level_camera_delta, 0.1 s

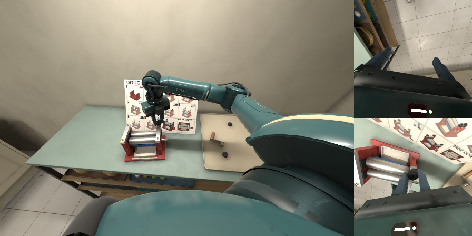R -89 403 403, 0 100 1, 84 0 54, 26. L -486 308 -89, 0 100 0, -48 0 -88, 110. Base. Head -31 43. Camera 561, 0 69 73, 100 0 0

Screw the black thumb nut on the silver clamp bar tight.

R499504499500553501474 L500500500 B500500500
